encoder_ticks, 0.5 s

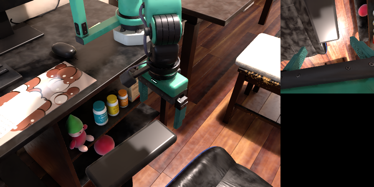R joints 41 34 95 51 -122, 375 -329 814, 0 0 -100, -99 15 0, 110. Camera 608 -677 1265, -47 55 -69, 77 64 -1
2517,2438,3125,2628,655,110

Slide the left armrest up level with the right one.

2510,2424,3127,2643,662,110
